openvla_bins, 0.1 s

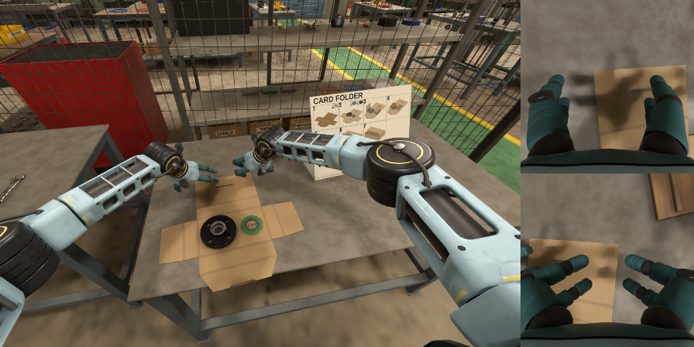R -38 -9 765, -32 35 88, 92 -10 38, 41, tips 19 -29 113, 19 28 113, -19 29 113, -19 -29 113. L -222 24 733, 9 28 96, 97 -23 -2, 112, tips 19 66 132, 19 -66 131, -19 -66 131, -19 66 131. Base. Camera 584, 0 -71 -70

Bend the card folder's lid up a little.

128 128 128 128 128 128 94 128 128 128 128 128 128 128 128 128 128 128 128 128 128 128 128 128 128 255 128 128 128 128 128 128 128 128 128 128 128 128 128 128 128
